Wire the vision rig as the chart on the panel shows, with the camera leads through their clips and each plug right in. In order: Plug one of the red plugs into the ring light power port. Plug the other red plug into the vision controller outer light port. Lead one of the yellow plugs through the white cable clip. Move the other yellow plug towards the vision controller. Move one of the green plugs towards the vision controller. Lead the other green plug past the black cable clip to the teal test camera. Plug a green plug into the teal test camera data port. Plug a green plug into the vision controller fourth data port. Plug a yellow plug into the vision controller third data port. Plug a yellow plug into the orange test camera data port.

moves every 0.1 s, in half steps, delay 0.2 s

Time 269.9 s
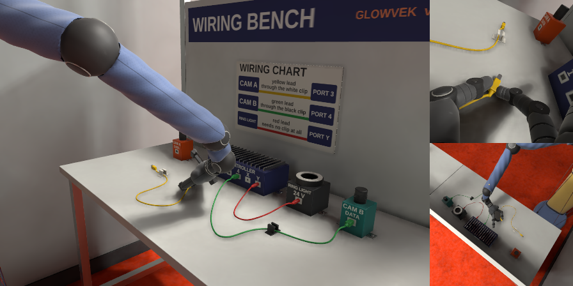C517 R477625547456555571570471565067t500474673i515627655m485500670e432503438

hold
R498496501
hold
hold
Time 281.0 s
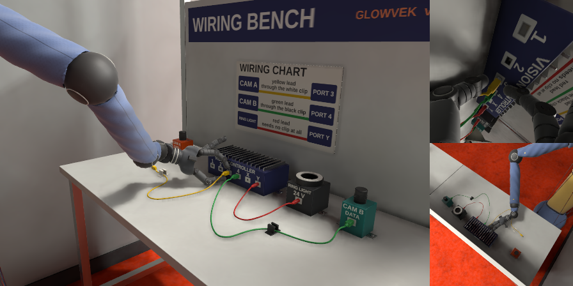C517 R507620562592535519521417551080t500469679i515627655m485515676e427521449

Rm500515504
hold
Rm500516504
R501496504498500501500
R501496502497502503500m500517504
R501498502493506504500
R502500499493506504500m500515504
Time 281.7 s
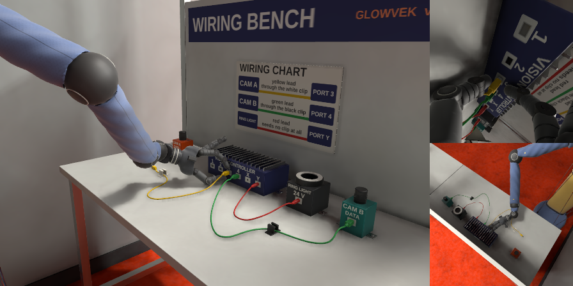C517 R507621562592535518521417552079t500471679i515627655m485517677e427521449

R501500498493506506500m500512504
R500500494494506508500m500508503
R498498492498504507500m500502502e497502488
R495496491m500495500
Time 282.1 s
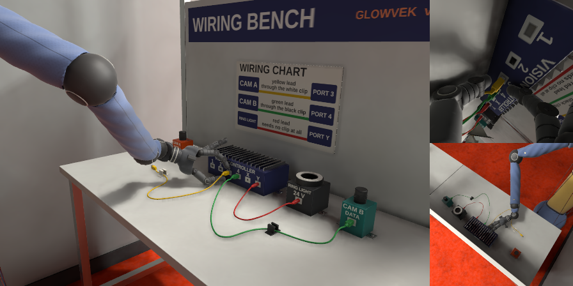C517 R506622561591539512527420554082t500471679i515627655m485522678e426523449

R491494492501502504500m500488497
R488492493m500490497
R488492493501500502500m500497499
Rm500502501
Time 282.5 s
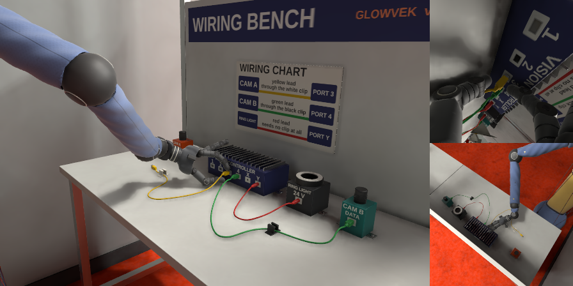C517 R505621559590542511530421554077t500471679i515627655m485514677e426522446

hold
hold
hold
R496496499
